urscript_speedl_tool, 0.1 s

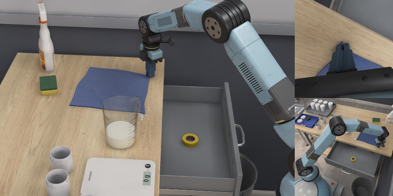R 34 1075 1706, 0 100 0, 54 0 -84, 4. Camera 1990, 1 57 82, 100 -2 0

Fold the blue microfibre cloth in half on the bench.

speedl(in_tool([0.000, 0.000, 0.000, 0.00, 0.00, 0.00]), a=5)
rq_move(255)
